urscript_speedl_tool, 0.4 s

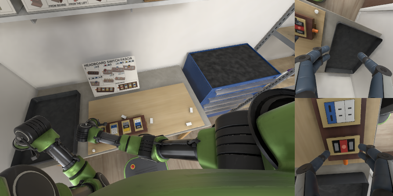R -332 823 226, 0 100 0, 24 0 -97, 70, tips 0 -44 146, 12 43 147, -12 43 146. L -522 631 113, -22 97 11, -86 -14 -48, 70, tips 0 44 146, 12 -43 146, -12 -43 147. Base. Head -14 59. Camera 922, 0 86 51, 100 0 0

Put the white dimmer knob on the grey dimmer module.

speedl(in_tool([0.002, 0.001, -0.007, 0.00, 0.00, 0.00]), a=5) # right
rq_move(113) # right
set_thumb([0.000, 0.000, 0.000]) # right
set_index([0.000, 0.000, 0.000]) # right
set_middle([0.000, 0.000, 0.000]) # right
speedl(in_tool([0.000, 0.000, 0.000, 0.00, 0.00, 0.00]), a=5) # left
rq_move(115) # left
set_thumb([0.000, 0.000, 0.000]) # left
set_index([0.000, 0.000, 0.000]) # left
set_middle([0.000, 0.000, 0.000]) # left
set_base([0.000, 0.000, 0.000])
set_head([0.00, 0.00])
